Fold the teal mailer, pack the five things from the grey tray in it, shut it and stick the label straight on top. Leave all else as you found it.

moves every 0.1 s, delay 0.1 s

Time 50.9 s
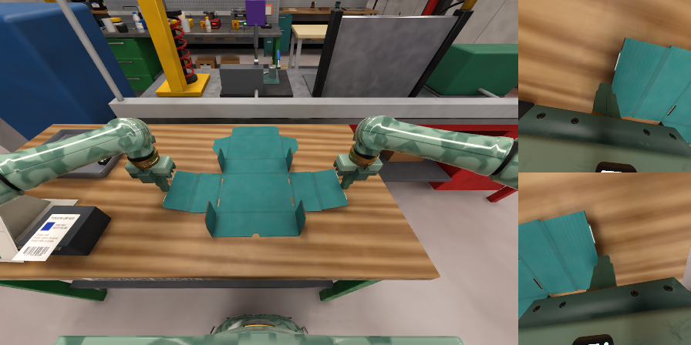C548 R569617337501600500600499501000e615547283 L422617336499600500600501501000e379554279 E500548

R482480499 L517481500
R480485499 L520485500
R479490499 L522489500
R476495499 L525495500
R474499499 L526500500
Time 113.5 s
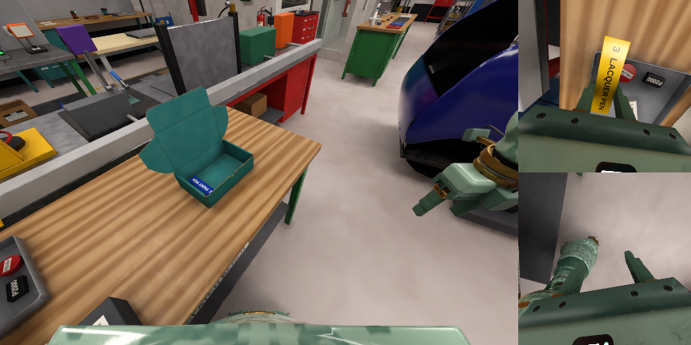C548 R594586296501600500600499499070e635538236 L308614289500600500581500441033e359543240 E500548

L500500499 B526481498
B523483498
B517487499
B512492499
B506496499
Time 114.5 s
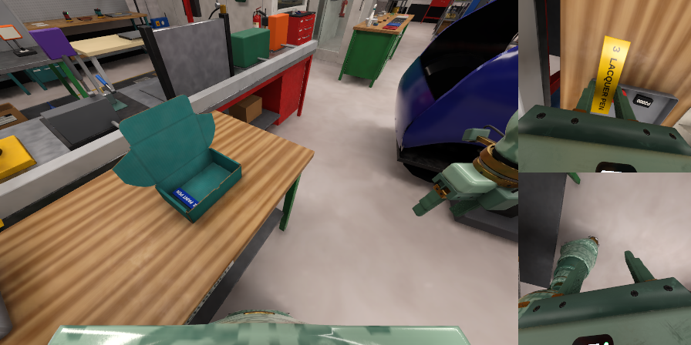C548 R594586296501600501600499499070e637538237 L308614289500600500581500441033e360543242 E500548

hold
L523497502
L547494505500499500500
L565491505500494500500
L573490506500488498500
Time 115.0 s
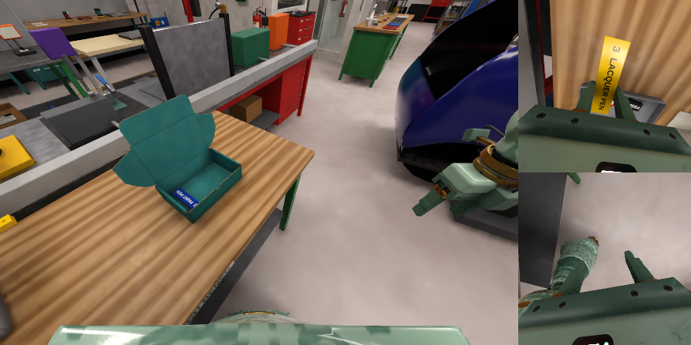C548 R594586296501600500600499499070e637538237 L320613291499600500582501442033e360539235 E500548

L576490508499481498500
L576491508499476498500
L577491508499473498500
L576490507500473498500
L575490508500473499500e499506509
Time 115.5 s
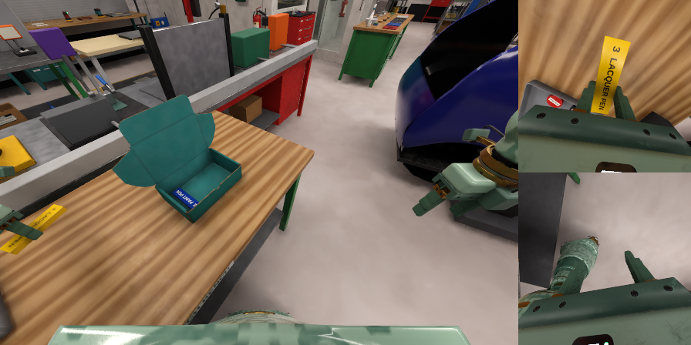C548 R594586296501600500600499499070e637538237 L359608295499600500597501478033e360531226 E500548

L576491508499473499500e498513516
L577491509499472499500
L576491508499472499500
L576491510500472499500
L574493514500472499500
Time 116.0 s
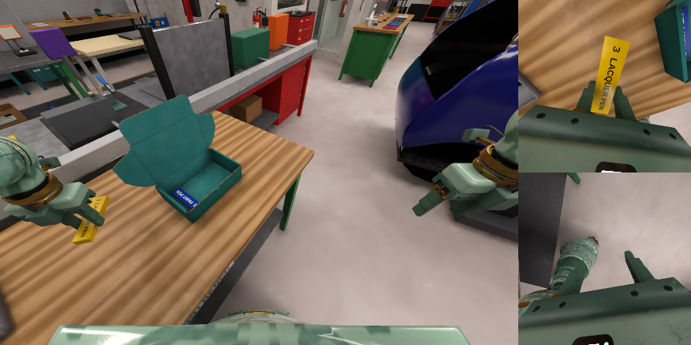C548 R594586296501600500600499499070e637538237 L397603299499600500596501526033e360538236 E500548

L568499526500472499500
L559505540500473500500e529532572
L548513554500473500500e536526568
L537517562500473500500e539522558
L532521565501479499500
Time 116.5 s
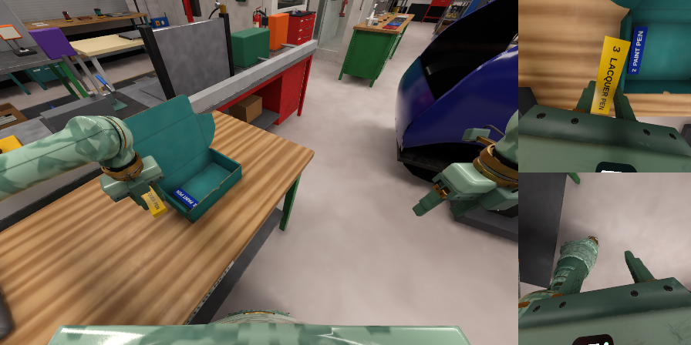C548 R594586296501600501600499499070e637538237 L428606318500600499573501569033e371555269 E500548

L529521565502486500500
L525518556
L519514544
L509508524
L502503509
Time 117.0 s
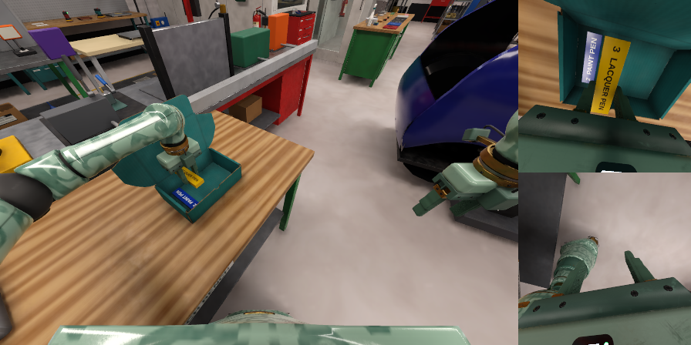C548 R594586296501600500600499499070e637538237 L441615344500600499560501580033e394563291 E500548

L498500501
hold
hold
hold
hold
hold
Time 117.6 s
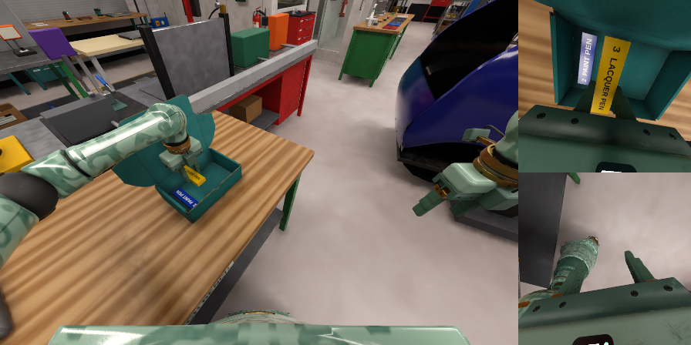C548 R594586296501600500600499499070e637538237 L442615347500600500560500580033e395564292 E500548

hold
L500511500500499500500
L500522501
L500530501
L500532500500500499500
L500533500
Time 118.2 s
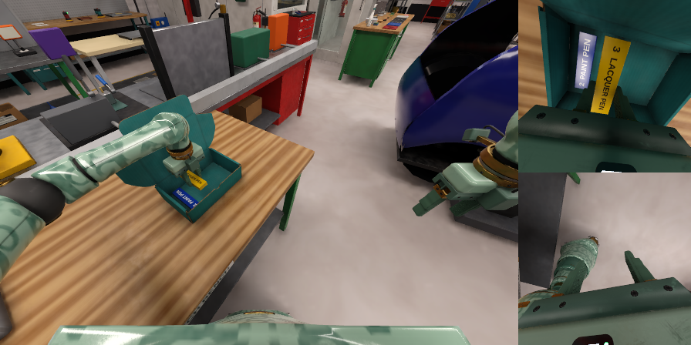C548 R594586296501600500600499499070e637538237 L442623347500600500559500580033e397567291 E500548

L500532500
L501526500
L500520499500500500514
L500511499500500500508
hold
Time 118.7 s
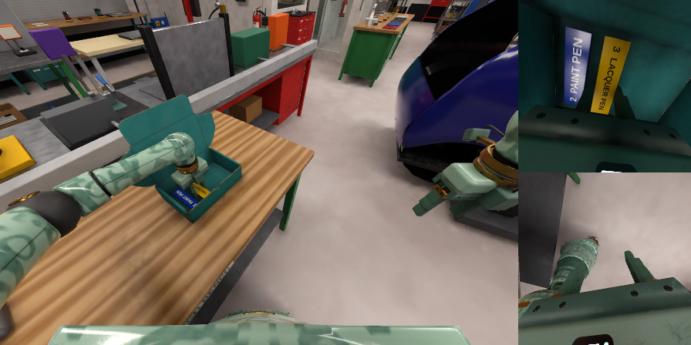C548 R594586296501600500600499499070e637538237 L441638347501600499559500580044e400575289 E500548

hold
hold
hold
L500500500500500500504
hold
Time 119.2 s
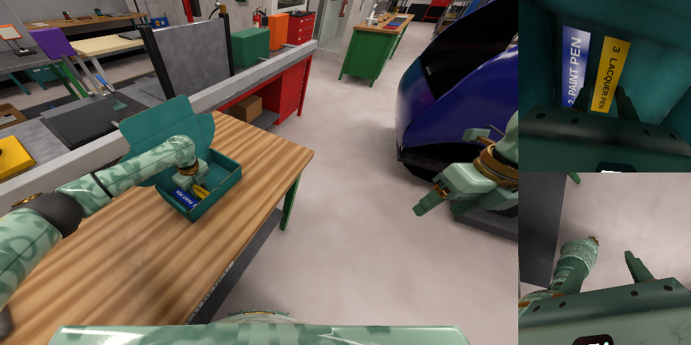C548 R594586296501600500600499499070e637538237 L442639347501600499559500580041e400575289 E500548

hold
hold
L499476499
L499452498
L496436493
L491437484
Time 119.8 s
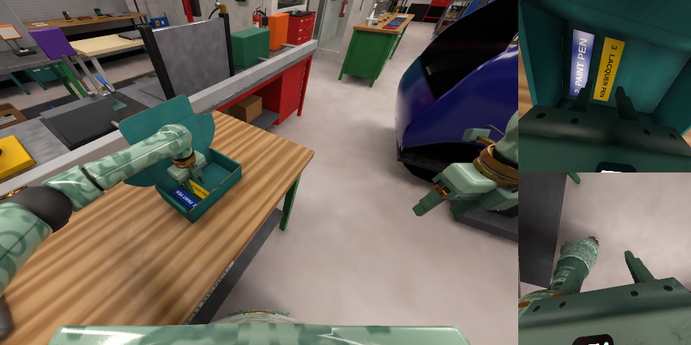C548 R594586296501600500600499499070e637538237 L441627347501600500559500580041e398571290 E500548

L480450466e465474483
L469465450499499501504e456480467
L460477443499496500500
L455481444499492500506
L450486447498482500500
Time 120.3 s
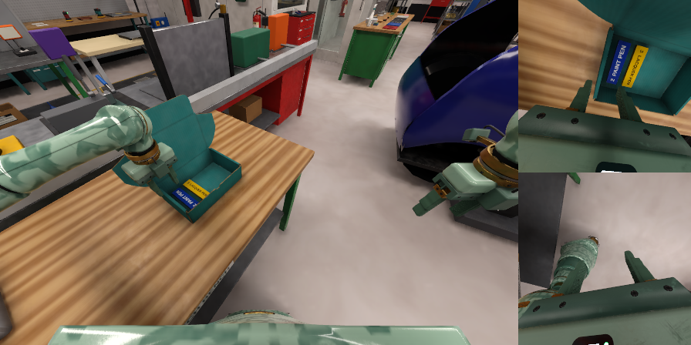C548 R594586296501600500600499499070e637538237 L428606326501600501556499583050e379558278 E500548

L447488451498473500506
L443490454498468500500
L441492456498467500506
L438494458499467500500
L438495460499467500505
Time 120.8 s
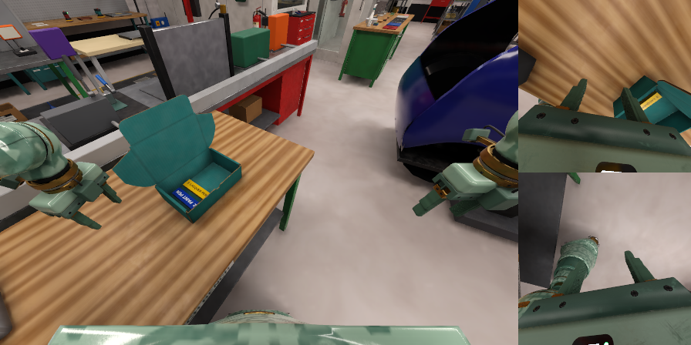C548 R594586296501600500600499499070e637538237 L402601305500600500516500599062e361543245 E500548

L436499463499467500500
L437504467499468500506
L435509471499468500500e507482464
L434513474500469500505e506490475
L433517477500476501500e504496484
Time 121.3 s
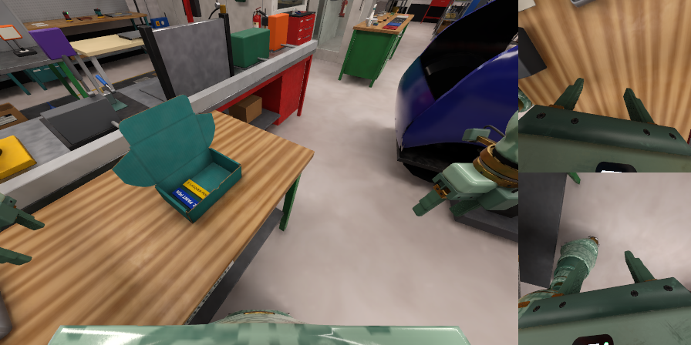C548 R594586296501600501600499499070e637538237 L369602287501600500459501591073e361527218 E500548

L433520479500485501500e501502495
L434522481500493501500e498508503
L434523482e496512509
L434523482
L436522482
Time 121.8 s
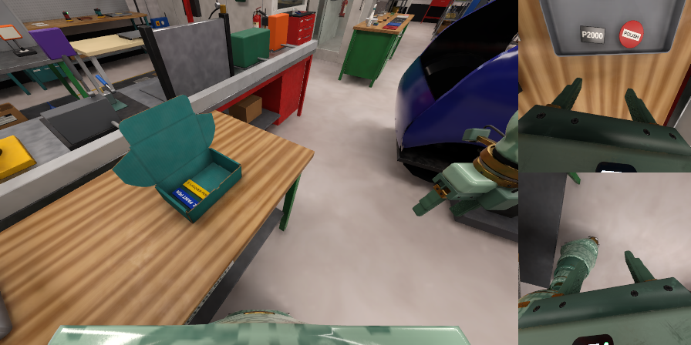C548 R594586296501600501600499499070e637538237 L331613274501600500437501577078e362529215 E500548

L446519485
L460514490
L478507495
L493502499
hold
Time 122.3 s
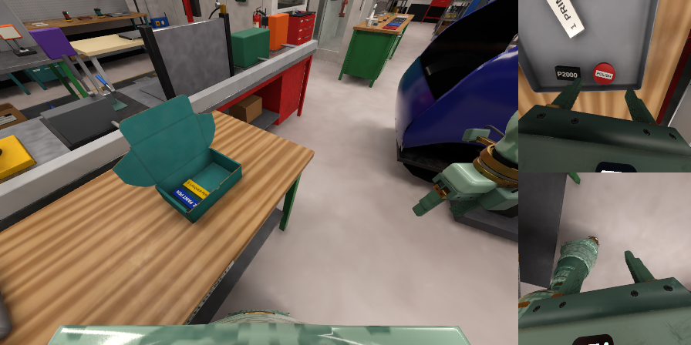C548 R594586296501600500600499499070e637538237 L310620268501600500437501577078e360536226 E500548

hold
hold
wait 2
L500500500
L500507499
L500519498
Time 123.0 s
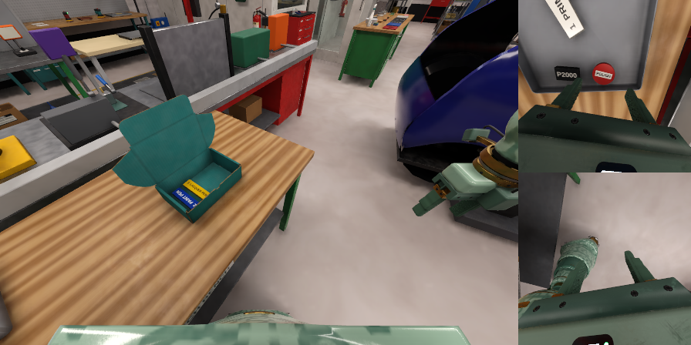C548 R594586296501600500600499499070e637538237 L310620268500600500437501578078e360536226 E500548

L500529497
L500535497501501501500
L500533497
L500527498
L500517499
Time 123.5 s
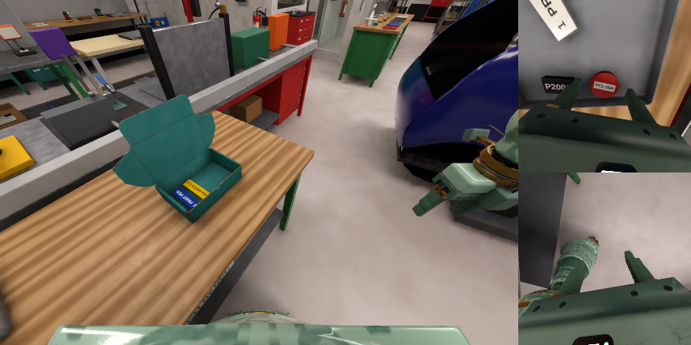C548 R594586296501600500600499499070e637538237 L310633267500600500438500578078e360541232 E500548

L500508500
hold
hold
L500500500500500500470
hold
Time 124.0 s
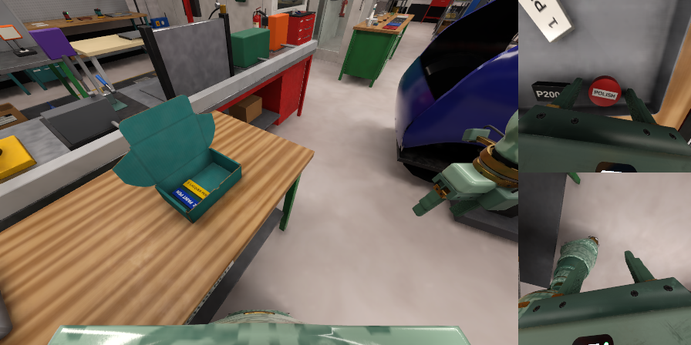C548 R594586296501600501600499499070e637538237 L309639267500600500438500579078e360543235 E500548

L500500500
hold
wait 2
L500476500
L502452501
L511440505500501499500
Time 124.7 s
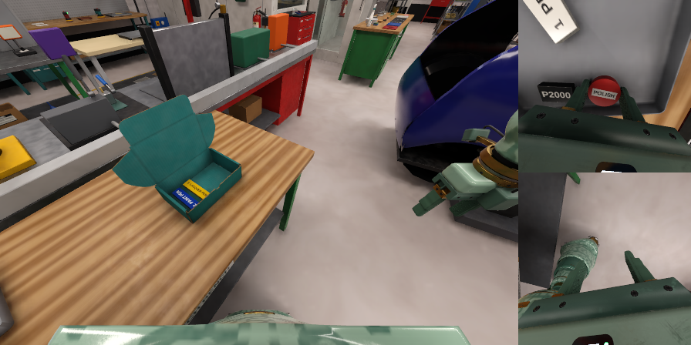C548 R594586296501600500600499499070e637538237 L310636267500600500438500579053e360542232 E500548

L524446513500504499500e503481470
L540471525500514500500e502491481
L554496534500525500500
L564508538499532500500
L567507537500533499500
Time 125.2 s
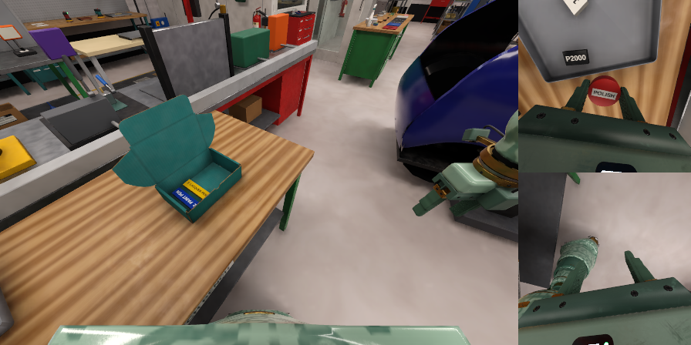C548 R594586296501600500600499499070e637538238 L321617274499600500449499586053e360533220 E500548

L567502534500532499500
L568498531500532499500
L570494529500532499500
L570490526500532499500
L570485523500532500500
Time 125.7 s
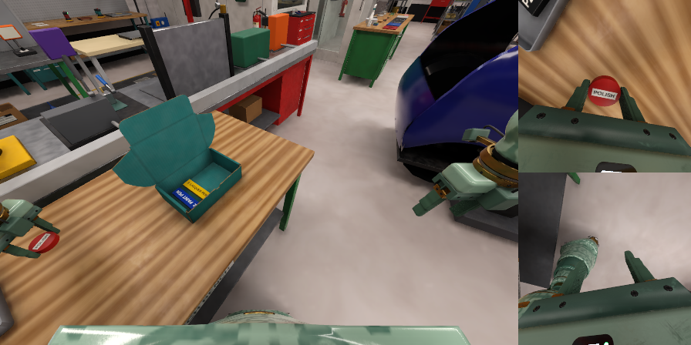C548 R594586296501600500600499499070e637538237 L356619292500600500505500600053e360535227 E500548

L568483521500531500500
L570482521500527499500
L570482521500520499500
L567484525500511500500e511517553
L565487530e518514562
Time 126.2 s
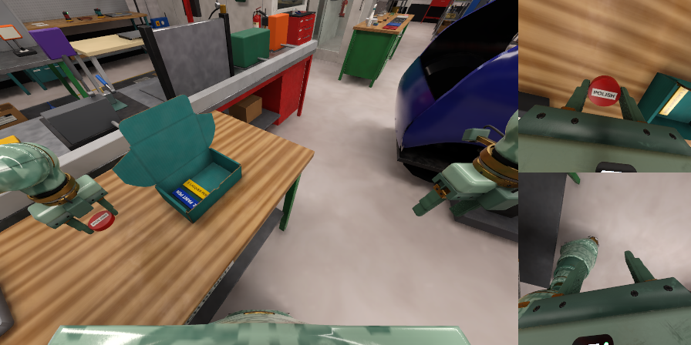C548 R594586296501600500600499499070e637538237 L393611304500600500555500584053e361543244 E500548

L560491539
L555497547
L548503555
L542507561
L535510565
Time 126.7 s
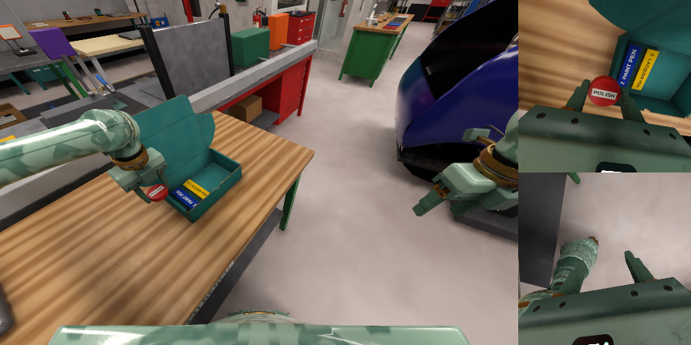C548 R594586296501600500600499499070e637538237 L427607327499600499560501580053e376550277 E500548

L532512567
L531513568
L529512565
L524510555
L518508542
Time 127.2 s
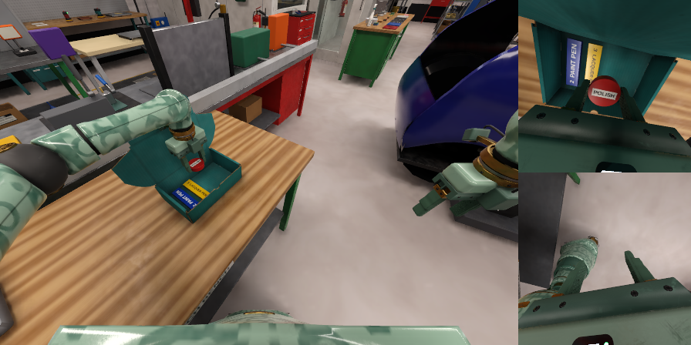C548 R594586296501600500600499499070e637538237 L444613361500600498560502580053e406554301 E500548

L508505523
hold
L497501501
hold
hold
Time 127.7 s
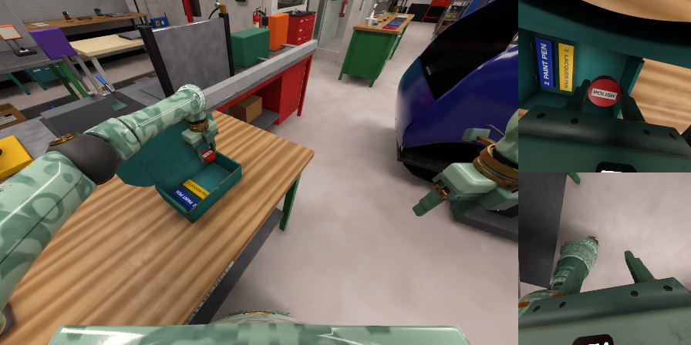C548 R594586296501600500600499499070e637538237 L450615372500600500560500580053e422555306 E500548

hold
hold
hold
hold
L500511500
L500522501
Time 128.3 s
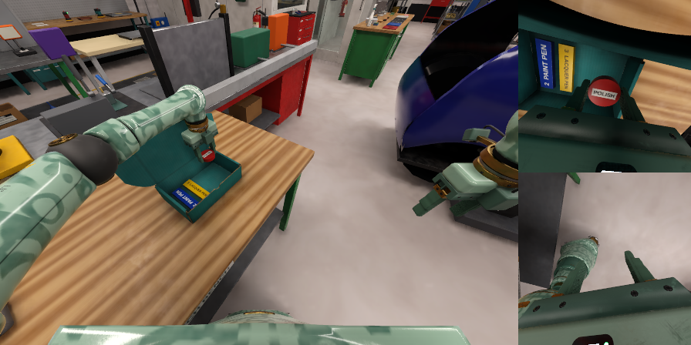C548 R594586296501600500600499499070e637538237 L449616372500600500560500580053e421555306 E500548

L500530501501499499500
L500531501
L500533500
L500531500
L500526501
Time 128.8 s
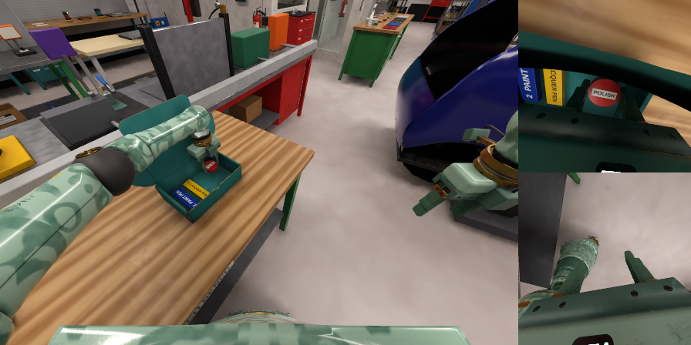C548 R594586296501600500600499499070e637538237 L449631372501600500559500581053e427561305 E500548

L500521500500500500514
L500510500500500500510
L500503500
hold
hold
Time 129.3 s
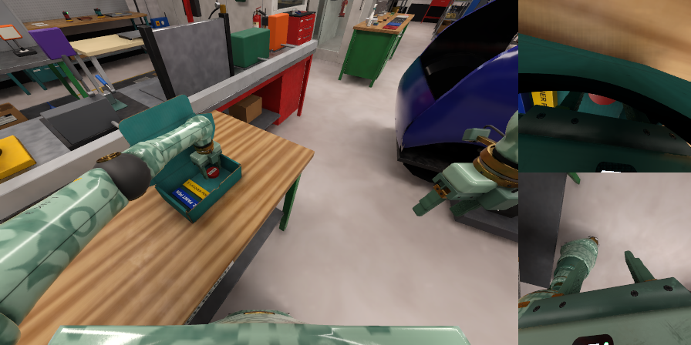C548 R594586296501600500600499499070e637538237 L449639372501600500559500581063e433565305 E500548

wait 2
L500475499
L499451498
L493437489e451476498
L487442475500501500500
L477461457
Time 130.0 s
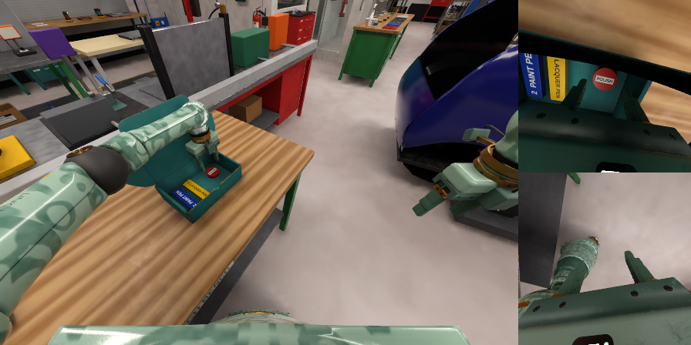C548 R594586296501600500600499499070e637538237 L449623371501600501559499581063e421559304 E500548

L470482442499502500503
L465495434498503500500
L463497432498503500492
L460497432498502500500
L458499434498502500500
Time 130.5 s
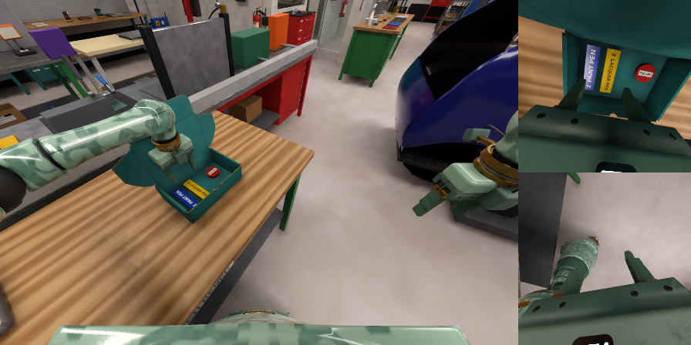C548 R594586296501600500600499499070e637538237 L436613347500600502562498578066e387555288 E500548

L454501438498502500500
L450502442498502500496
L445504446498503499500
L441506449499503499497
L439507452
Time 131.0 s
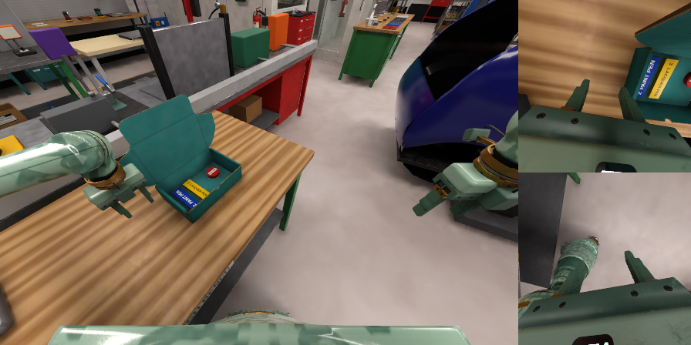C548 R594586296501600500600499499070e637538237 L409613313500600501566499575054e364548256 E500548

L438506454
L439506455
L439506456499500501496
L437506456e506477455
L437506456500500500500e508483459
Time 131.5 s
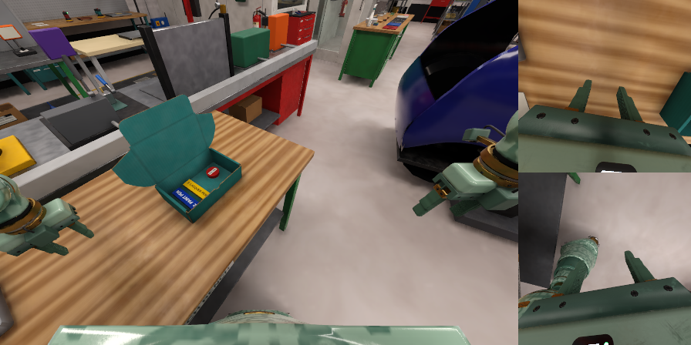C548 R594586296501600500600499499070e637538237 L381616292501600501567499574047e360533225 E500548

L439506456e509486464
L439506456e508491473
L439506456e507496478
L440505458e505501484
L448504464500500501500
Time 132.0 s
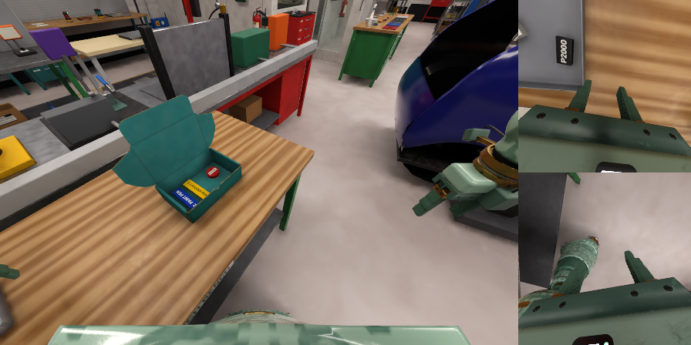C548 R594586296501600501600499499070e637538237 L348619269501600500567499574047e364527208 E500548

L460503472
L478502484
hold
hold
hold
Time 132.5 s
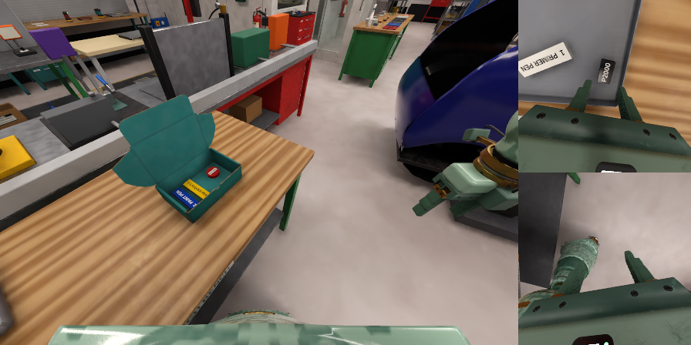C548 R594586296501600501600499499070e637538237 L328621254501600500567499574047e365528205 E500548

hold
hold
L498511502500499500500
L497524504
L497533504500499500500
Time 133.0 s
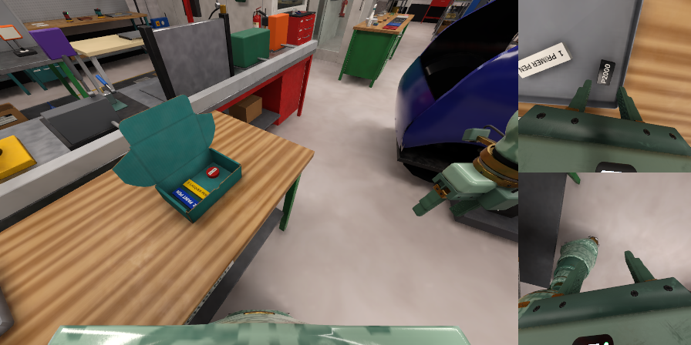C548 R594586296501600501600499499070e637538238 L327624255500600500566500575047e364529206 E500548

L497534503
L498529501500499501500
L500521501
L501511500
hold
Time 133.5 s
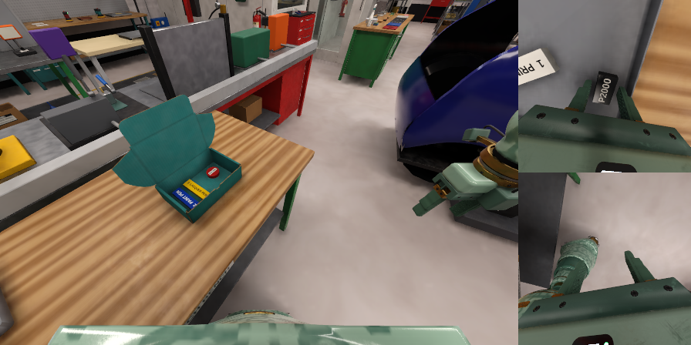C548 R594586296501600500600499499070e637538237 L326638256500600500566500576047e361535215 E500548

hold
L500499500500500500478
hold
hold
hold
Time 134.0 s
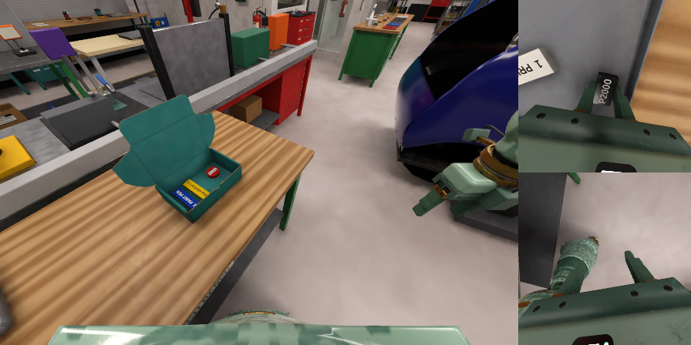C548 R594586296501600500600499499070e637538237 L326639256500600500565500576031e361535216 E500548

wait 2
L500477500e504494485
L501455500e507486475
L506453503500501500500e507485478
L515468510500504499500
L532487523500516499500
